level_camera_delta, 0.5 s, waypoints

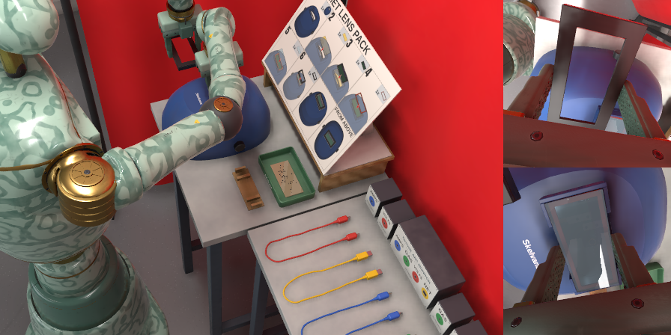R -30 1210 1124, 7 100 3, 93 -7 36, 50. L -133 1175 1217, 0 100 0, 93 -1 36, 66. Base. Camera 2249, 3 81 58, 100 -4 0

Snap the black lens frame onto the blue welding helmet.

R500503501497500507497 L500500500500500500490
